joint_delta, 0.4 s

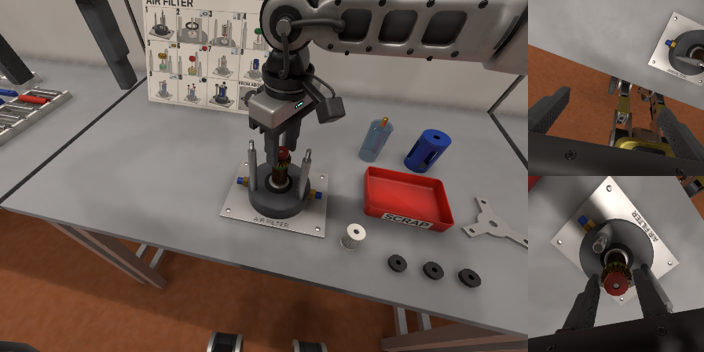R joints 100 14 -94 94 -81 88 27, 416 0 139, 0 -1 -100, -79 61 -1, 42. L joints -16 134 43 114 -44 89 -134, 331 229 314, 0 0 -100, 0 -100 0, 110. Torso joints 404. Base. Head 5 50. Camera 117 7 423, 64 6 -77, 9 -100 0

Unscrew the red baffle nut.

R500500500500500500500492 B500500500 E500499
